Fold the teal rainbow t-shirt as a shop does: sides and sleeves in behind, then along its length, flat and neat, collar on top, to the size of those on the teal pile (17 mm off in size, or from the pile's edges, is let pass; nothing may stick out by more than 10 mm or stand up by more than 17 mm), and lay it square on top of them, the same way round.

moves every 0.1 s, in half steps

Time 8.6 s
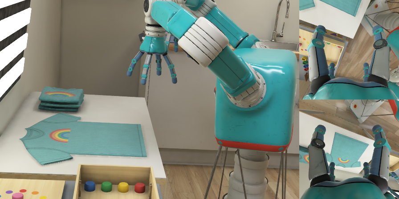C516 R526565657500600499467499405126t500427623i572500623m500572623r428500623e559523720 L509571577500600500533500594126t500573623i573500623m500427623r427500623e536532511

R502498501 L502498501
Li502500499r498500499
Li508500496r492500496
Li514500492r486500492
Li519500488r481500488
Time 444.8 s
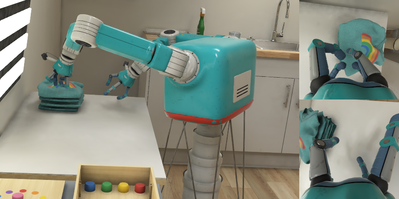C516 R471630740438574526569567471066t500460623i596500608m500539623r403500608e534572789 L411615702463587531433451556005t500500623i519500591m500481591r481500591e452546620

R504498508500502500500 L497498455500492500500 B501490476
L499496449500492500500 B501489476
R504496501 L500496448500490500500 B501487477
R504498501 L500498448500490500500 B501486477
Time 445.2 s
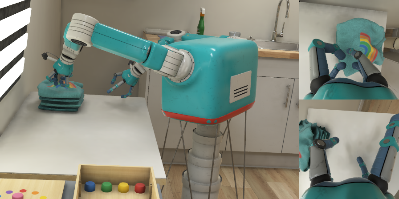C516 R475630748441574531566567466066t500460623i596500608m500539623r403500608e542572792 L411615703463587532433451557005t500500623i519500591m500481591r481500591e448545619

R506498502 L499498449500490500500 B501485477
R506498502 L498496451500490500500 B501484477
L500496452500492500500 B501483478
R502496501500498500500 L501498450500492500500 B501482479
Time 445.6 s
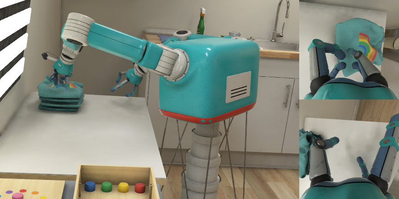C516 R480630754443574535564567461066t500460623i596500608m500539623r403500608e550572794 L411615704463587532433451557005t500500623i519500591m500481591r481500591e445545619

R502496501 L499498449500490500500 B500481479
L500496454500490500500 B500480481
R504496501 L501496456500492500500 B500480478
R505498504 L499498462498494499500 B500479481
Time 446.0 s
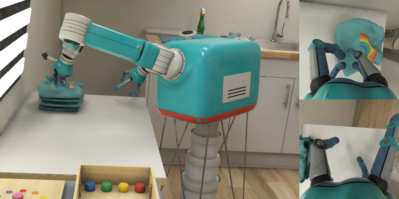C516 R484630760445574538561567458066t500460623i596500608m500539623r403500608e557572796 L411615703463587532433451556005t500500623i519500591m500481591r481500591e442545618

R502498501 L498498460498492499500e511494472 B500478482
L500496458500492500500 B500477484
R499498496502498501500 L502496461502494501500 B499476486
R499498496 L499498462500494500500 B499475488
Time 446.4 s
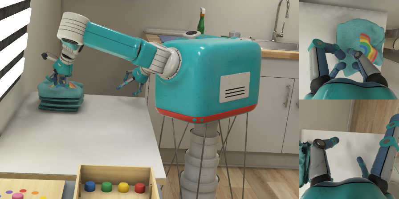C516 R487630765447574540559567455066t500460623i596500608m500539623r403500608e561572796 L410615703463587531433451556005t500500623i519500591m500481591r481500591e441545617

R501496496500498500500 L499496468500494500500 B499475486
L501498477500496500500 B499474490
R501498498 L501498475500496500500 B499474491
R499496496 L501496477500496500500 B499473493
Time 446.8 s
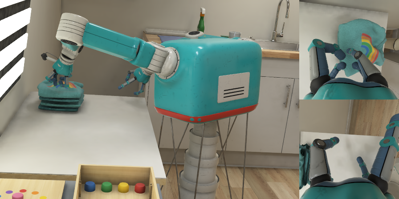C516 R490630767448574542558567454066t500460623i596500608m500539623r403500608e565572796 L410616702463587531433451556005t500500623i519500591m500481591r481500591e440545616

R497496495500498500500 L502496482500496500500 B499473495
R497496495 L500498485
R495496494500498500500 L500498487500498500500
R495496494 L501496490
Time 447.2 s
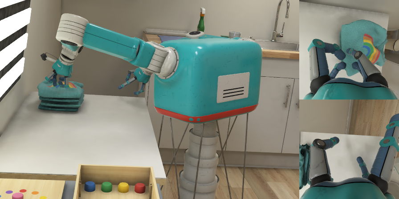C516 R490630767448574542558567454066t500460623i596500608m500539623r403500608e565572796 L410615700462587531432451555005t500500623i519500591m500481591r481500591e441546615

L502496494
L501498496
R501498496
hold
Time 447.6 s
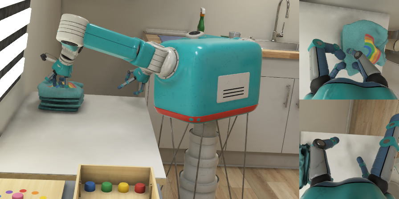C516 R489630767448574541559567454066t500460623i596500608m500539623r403500608e565572796 L410615699462587530432452555005t500500623i519500591m500481591r481500591e441546614

hold
B500500500
Lt500506502i503500506m500499505r497500507
Lt500527507i519500524m500489521r481500524
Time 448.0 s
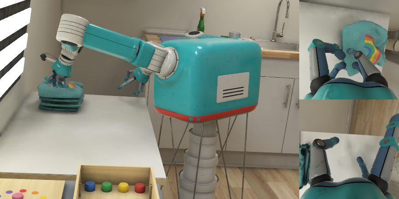C516 R489630767448574541559567454066t500460623i596500608m500539623r403500608e565572796 L410616699462588530432452555006t500500623i519500591m500481591r481500591e441546614

Lt500546507i547500530m500467532r453500530
Lt500558499i568500512m500453525r432500512
Lt500547493m500459510r446500497
Lt500528493m500476500
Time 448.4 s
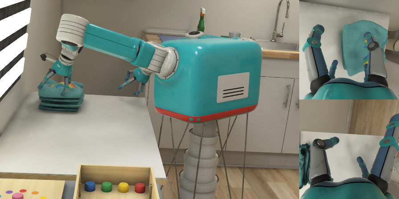C516 R489630766448575541559567454066t500460623i596500608m500539623r403500608e565572796 L410616699462588530432452555097t500554629i575500621m500443625r425500621e441546614

Lt500512496i511500493r489500492
Li507500494r492500494
Lt500500499m500501500
L499494502499496497500i504500497m500501500
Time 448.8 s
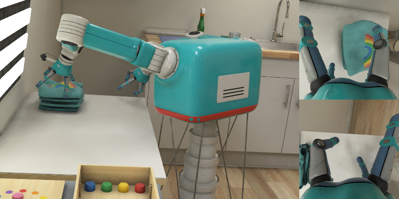C516 R489630766448575541559567454066t500460623i596500608m500539623r403500608e565572796 L410616699462588530432452555126t500572623i594500610m500428623r405500609e441546614

L498488508497488495500t500499500m500501500
L496482513496484492500t500497501i500500501m500505501
L495480515497480491500t500499500i499500501m500501500
L493480515495478490500t500497501m500504502
